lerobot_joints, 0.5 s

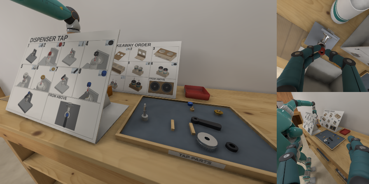R joints 21 60 29 117 133 -84 54, 335 -249 1169, 11 95 -29, 99 -13 -3, 126, tips 0 -75 146, 12 74 147, -12 74 147. L joints 126 116 -129 74 -74 82 -53, 297 695 995, -1 0 -100, 87 -49 -1, 10, tips 0 14 145, 12 -13 147, -12 -14 147. Torso joints 473. Base. Head 48 22. Camera 170 69 1062, 62 69 -37, 74 -67 0
{"right_j1.pos": 21.0, "right_j2.pos": 60.2, "right_j3.pos": 29.5, "right_j4.pos": 117.4, "right_j5.pos": 133.2, "right_j6.pos": -84.0, "right_j7.pos": 54.1, "right_grip.pos": 100, "right_thumb_x.pos": 0.0, "right_thumb_y.pos": -74.9, "right_thumb_z.pos": 145.6, "right_index_x.pos": 11.5, "right_index_y.pos": 73.6, "right_index_z.pos": 146.7, "right_middle_x.pos": -11.5, "right_middle_y.pos": 73.6, "right_middle_z.pos": 146.7, "left_j1.pos": 125.7, "left_j2.pos": 115.7, "left_j3.pos": -129.2, "left_j4.pos": 73.6, "left_j5.pos": -73.8, "left_j6.pos": 82.4, "left_j7.pos": -53.3, "left_grip.pos": 8, "left_thumb_x.pos": 0.0, "left_thumb_y.pos": 13.8, "left_thumb_z.pos": 145.1, "left_index_x.pos": 11.5, "left_index_y.pos": -12.7, "left_index_z.pos": 146.6, "left_middle_x.pos": -11.5, "left_middle_y.pos": -13.7, "left_middle_z.pos": 146.7, "t1.pos": 472.6, "forward.pos": 0.0, "left.pos": 0.0, "turn_left.pos": 0.0, "pan.pos": 47.9, "tilt.pos": 21.9}

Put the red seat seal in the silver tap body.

{"right_j1.pos": 20.9, "right_j2.pos": 60.2, "right_j3.pos": 29.4, "right_j4.pos": 117.4, "right_j5.pos": 133.1, "right_j6.pos": -84.1, "right_j7.pos": 54.1, "right_grip.pos": 100, "right_thumb_x.pos": 0.0, "right_thumb_y.pos": -74.9, "right_thumb_z.pos": 145.6, "right_index_x.pos": 11.5, "right_index_y.pos": 73.6, "right_index_z.pos": 146.8, "right_middle_x.pos": -11.5, "right_middle_y.pos": 73.6, "right_middle_z.pos": 146.8, "left_j1.pos": 115.8, "left_j2.pos": 114.8, "left_j3.pos": -123.8, "left_j4.pos": 74.1, "left_j5.pos": -70.9, "left_j6.pos": 78.7, "left_j7.pos": -54.0, "left_grip.pos": 0, "left_thumb_x.pos": 0.0, "left_thumb_y.pos": 8.4, "left_thumb_z.pos": 143.0, "left_index_x.pos": 11.5, "left_index_y.pos": -8.5, "left_index_z.pos": 145.3, "left_middle_x.pos": -11.5, "left_middle_y.pos": -7.3, "left_middle_z.pos": 144.5, "t1.pos": 473.0, "forward.pos": -0.1, "left.pos": 0.2, "turn_left.pos": 0.0, "pan.pos": 47.9, "tilt.pos": 21.9}
